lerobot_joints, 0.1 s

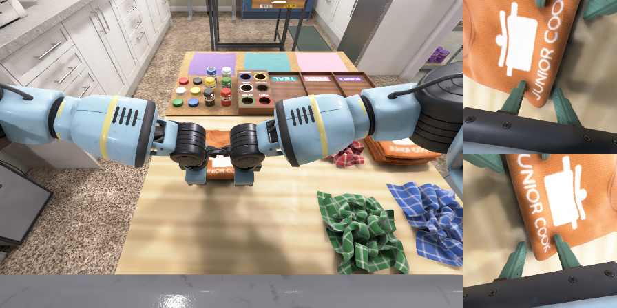R joints 121 14 -116 100 72 -65 3, 494 -31 780, 25 0 -97, 97 0 25, 48. L joints 122 23 -118 106 69 -63 1, 498 89 780, 25 0 -97, -97 0 -25, 46. Torso joints 382. Base. Head 0 53. Camera 195 0 1277, 61 0 -79, 0 -100 0
{"right_j1.pos": 121.1, "right_j2.pos": 14.0, "right_j3.pos": -115.9, "right_j4.pos": 100.5, "right_j5.pos": 71.8, "right_j6.pos": -64.5, "right_j7.pos": 3.2, "right_grip.pos": 43, "left_j1.pos": 122.3, "left_j2.pos": 23.0, "left_j3.pos": -117.8, "left_j4.pos": 106.0, "left_j5.pos": 69.4, "left_j6.pos": -63.0, "left_j7.pos": 0.5, "left_grip.pos": 42, "t1.pos": 382.2, "forward.pos": 0.0, "left.pos": 0.0, "turn_left.pos": 0.0, "pan.pos": 0.0, "tilt.pos": 52.8}

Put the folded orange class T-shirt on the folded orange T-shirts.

{"right_j1.pos": 120.9, "right_j2.pos": 13.7, "right_j3.pos": -116.8, "right_j4.pos": 100.5, "right_j5.pos": 68.2, "right_j6.pos": -64.1, "right_j7.pos": 5.2, "right_grip.pos": 38, "left_j1.pos": 122.1, "left_j2.pos": 22.8, "left_j3.pos": -118.2, "left_j4.pos": 106.2, "left_j5.pos": 66.4, "left_j6.pos": -62.8, "left_j7.pos": 2.2, "left_grip.pos": 37, "t1.pos": 381.8, "forward.pos": 0.2, "left.pos": 0.0, "turn_left.pos": 0.0, "pan.pos": 0.0, "tilt.pos": 52.8}
